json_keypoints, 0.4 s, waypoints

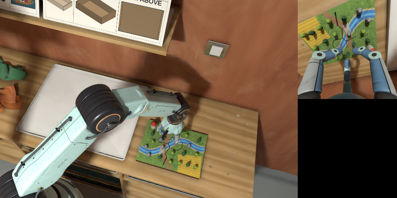R 415 -386 121, 1 0 -100, 76 65 0, 31, tips 0 -23 146, 20 12 146, -20 12 146. Base. Camera -83 -381 1200, 51 10 -85, 27 -96 4
{"arm": {"points": [413.9, -386.3, 241.0, 395.4, -402.9, 121.0, 433.8, -370.1, 121.1], "thumb": [0.0, -22.8, 146.4], "index": [20.5, 11.5, 146.4], "middle": [-20.4, 11.6, 146.2]}, "base": [0.0, 0.0, 0.000]}

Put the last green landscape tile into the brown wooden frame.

{"arm": {"points": [403.0, -231.0, 262.0, 386.0, -249.8, 141.9, 420.5, -212.3, 142.0], "thumb": [0.0, -22.8, 146.3], "index": [20.6, 11.6, 146.3], "middle": [-20.9, 11.9, 146.3]}, "base": [-0.1, 0.0, 0.000]}
